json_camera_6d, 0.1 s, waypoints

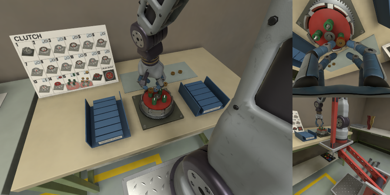R 24 -56 563, 7 48 88, -95 -23 20, 26, tips 19 -21 147, 18 21 147, -18 21 147, -18 -20 146. Base. Head -19 49. Camera 1374, 0 -65 -76
{"arm": {"position": [0.024, -0.056, 0.563], "rotation": [-0.303, 0.847, -0.437, -0.950, -0.235, 0.204], "gripper": 0.026, "thumb": [0.019, -0.021, 0.147], "index": [0.018, 0.021, 0.147], "middle": [-0.018, 0.021, 0.147], "ring": [-0.018, -0.020, 0.146]}, "base": [0.000, 0.000, 0.000], "head": [-0.331, 0.857]}

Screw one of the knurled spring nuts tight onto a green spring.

{"arm": {"position": [0.014, -0.055, 0.563], "rotation": [0.321, 0.845, -0.428, -0.944, 0.250, -0.216], "gripper": 0.026, "thumb": [0.019, -0.021, 0.147], "index": [0.018, 0.021, 0.147], "middle": [-0.018, 0.020, 0.146], "ring": [-0.018, -0.020, 0.146]}, "base": [0.000, 0.000, 0.000], "head": [-0.337, 0.856]}
